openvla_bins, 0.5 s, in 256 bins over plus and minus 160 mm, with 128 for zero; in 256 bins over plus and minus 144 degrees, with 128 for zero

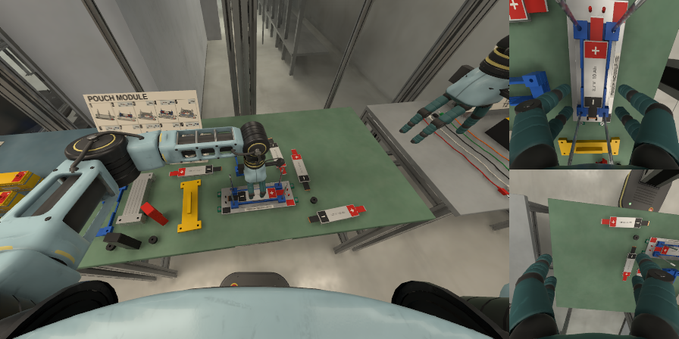R 439 -100 415, 0 58 82, -97 20 -14, 112, tips 19 -66 131, 19 66 131, -19 66 131, -19 -66 131. L 0 55 595, 0 58 82, 16 80 -57, 65, tips 19 41 131, 19 -40 131, -19 -40 131, -19 40 131. Base. Head 0 54. Camera 621, 0 -58 -81

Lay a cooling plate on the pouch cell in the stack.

128 128 128 128 128 128 255 128 128 128 128 128 128 128 128 128 128 128 128 78 102 98 128 122 119 157 128 128 128 128 128 128 128 128 128 128 128 128 128 128 128 128 128
